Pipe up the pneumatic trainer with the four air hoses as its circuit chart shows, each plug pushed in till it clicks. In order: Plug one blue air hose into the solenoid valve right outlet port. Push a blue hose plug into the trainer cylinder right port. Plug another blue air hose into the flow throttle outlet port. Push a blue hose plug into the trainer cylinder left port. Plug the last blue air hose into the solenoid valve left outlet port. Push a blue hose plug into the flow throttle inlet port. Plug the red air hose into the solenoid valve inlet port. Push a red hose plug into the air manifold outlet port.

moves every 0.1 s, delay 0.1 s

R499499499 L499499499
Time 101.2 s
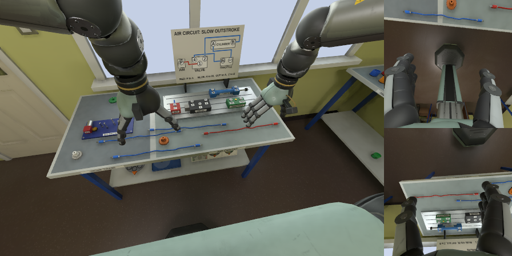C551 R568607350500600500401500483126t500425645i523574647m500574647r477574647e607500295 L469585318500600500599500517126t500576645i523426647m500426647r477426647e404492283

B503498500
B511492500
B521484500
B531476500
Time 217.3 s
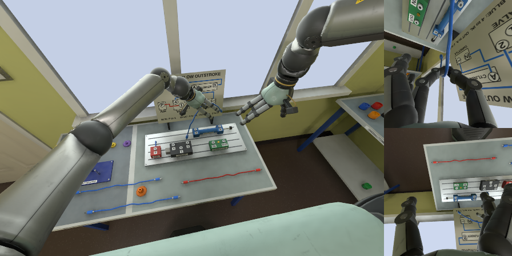C551 R568606350500600500401500483126t500424645i523602629m500574647r477602629e608500294 L513634396545579543436495577000t500503645i523422645m500493648r477423645e432582308

R513498502502502503500
R516498503503503504500
R519499504503504505500
R521500503504504506500e519511485
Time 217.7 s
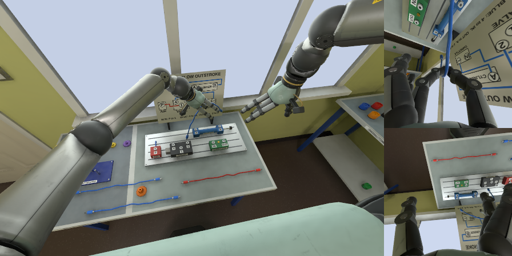C551 R574606351494600504401495487126t500424645i523602629m500574647r477602629e615504288 L513634396545579543436495577000t500503645i523422645m500493648r477423645e432582308

R523502503505504507500
R523505503505504508500
R522510502505504509500
R520514501505504510500
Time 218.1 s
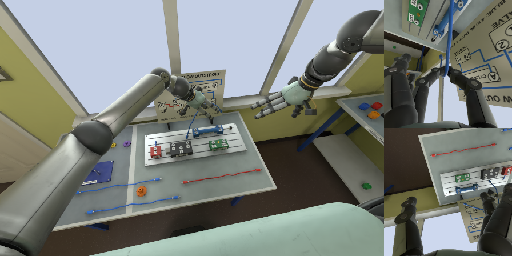C551 R584608354483598511402484492126t500424645i523602629m500574647r477602629e626513279 L513635396545579543436495577000t500503645i523422645m500493648r477423645e432582308

R516518500505503511500e522534482
R510522500505502512500
R502525500505501512500
R494529501505501512500e515550489
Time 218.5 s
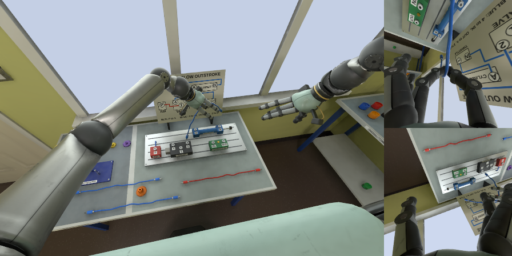C551 R589617355467592519406467494126t500424645i523602629m500574647r477602629e635530271 L513635396545579543436495577000t500503645i523422645m500493648r477423645e432582308

R485530503506500513500e511555492
R475531505506498514500
R467532508507495514500e500558503 Le503498500
R462536510509492513500e495561507
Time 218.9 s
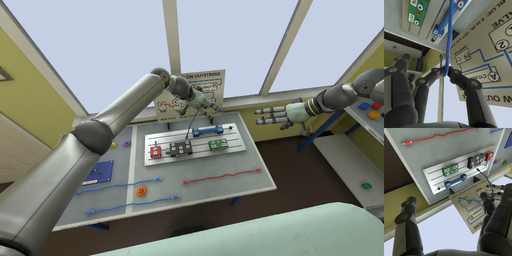C551 R581631358449582525414450489126t500424645i523602629m500574647r477602629e638553269 L513634396545579543436495577000t500503645i523422645m500493648r477423645e432582308

R458538513512489512500e489559513
R456541513514486509500e483554517
R452541512515485507500e479548522
R449538511516485506500e476542524
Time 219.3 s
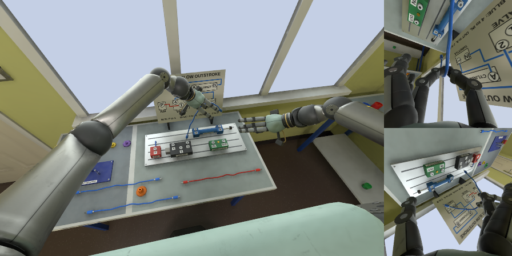C551 R563648364432568527428441464126t500424645i523602629m500574647r477602629e632576276 L513635396545579543436495577000t500503645i523422645m500493648r477423645e432583308

R447534509516484504500e474537526
R446528507516484502500e473530527
R447524505516485501500e472525526
R450521504516486501500e471520525
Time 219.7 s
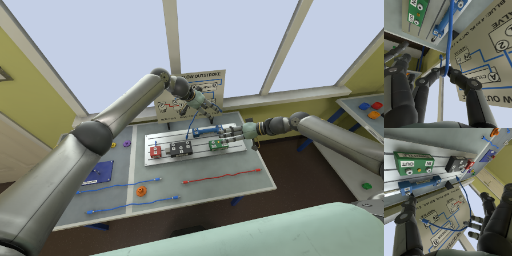C551 R540662368422557524443449435126t500424645i523602629m500574647r477602629e621589287 L513634396545579543436495577000t500503645i523422645m500493648r477423645e432582307

R454517503515487500500
R459513502513488499500e475512522
R464511500512489499500
R471508501510491499500
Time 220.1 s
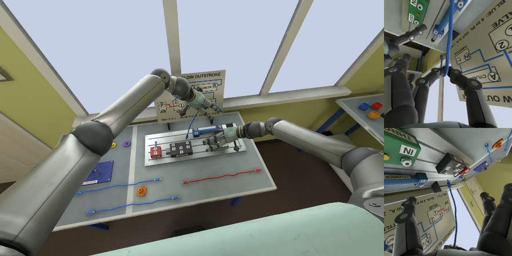C551 R521670370417553519458465416126t500424645i523602629m500574647r477602629e611595296 L513635396545579543436495577000t500503645i523422645m500493648r477423645e432583307

R477505499508493499500e484503514
R483502499506495499500
R491501499504497499500
R496501499
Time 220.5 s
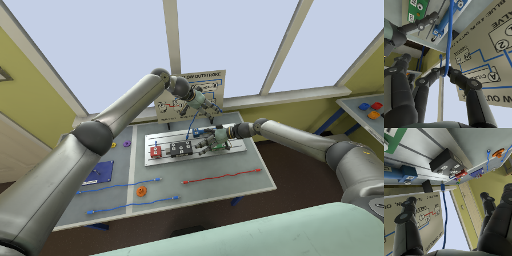C551 R512672371416552517466475409126t500424645i523602629m500574647r477602629e606596299 L513635396545579543436495577000t500503645i523422645m500493648r477423645e432583307

hold
hold
hold
hold
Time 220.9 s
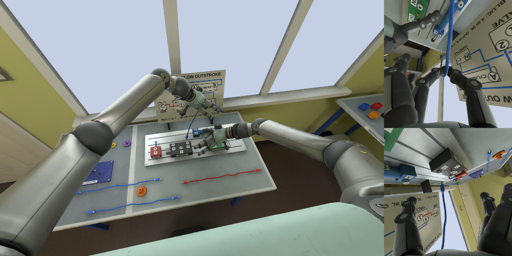C551 R512673371416552517467476409126t500424645i523602629m500574647r477602629e606596300 L513635396545579543436495577000t500503645i523422645m500493648r477423645e432583307

R499498498
R499497497
hold
hold
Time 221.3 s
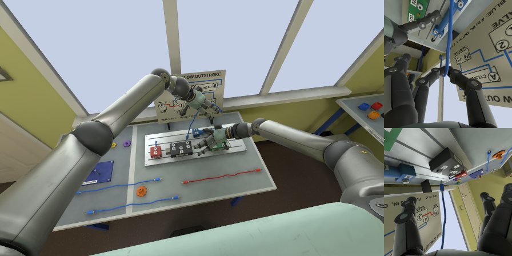C551 R512672370416552517467476409126t500424645i523602629m500574647r477602629e606596299 L513635396545579543436495577000t500503645i523422645m500493648r477423645e432583307

hold
hold
hold
hold
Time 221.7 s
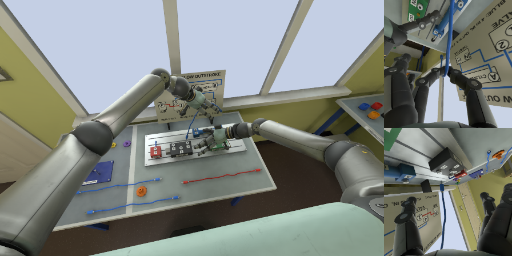C551 R512672370416552517467476409126t500424645i523602629m500574647r477602629e606596299 L513635396545579543436495577000t500503645i523422645m500493648r477423645e432583307

hold
hold
hold
hold
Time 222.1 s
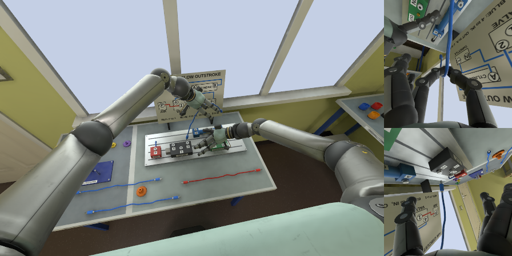C551 R512672370416552517467476409126t500424645i523602629m500574647r477602629e606596299 L513635396545579543436495577000t500503645i523422645m500493648r477423645e432583307

hold
hold
R498501500t500502500m500499500
R496502501t500505500m500495500
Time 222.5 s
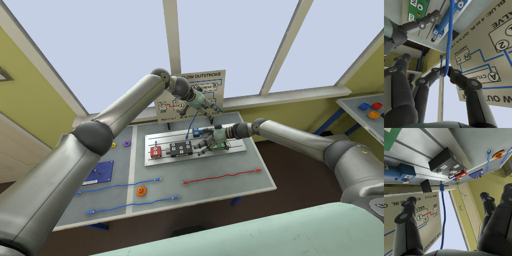C551 R512672371416552517467476409126t500425645i523602629m500574647r477602629e606596300 L513635396545579543436495577000t500503645i523422645m500493648r477423645e432583307

R494503502501500499500t500508500m500492500
R493504504t500510500m500490500
R493505504t500510500m500490500
R492505504500500499500t500509500m500490500
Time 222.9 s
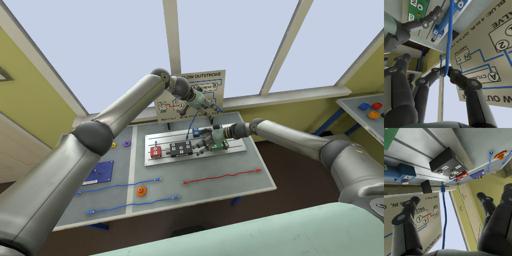C551 R509674372417552517467477409112t500434645i523602629m500563647r477602629e603598301 L513635396545579543436495577000t500503645i523422645m500493648r477423645e432583307

R493505504t500507499m500489499
R492504504501500499500t500506499m500489499
R492504503t500506500m500489500
R491504503501500499500t500507500m500490500
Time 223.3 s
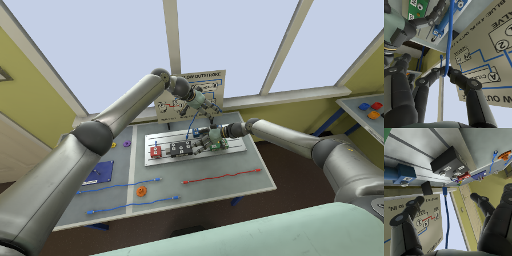C551 R506677375417553517466478409090t500443645i523602629m500550646r477602629e599599303 L513635396545579543436495577000t500503645i523422645m500493648r477423645e432583307

R491504503t500508500m500489500
R491504503500500498500t500509500m500489500
R491504502t500509499m500488500
R491503503501500499500t500509500m500488500
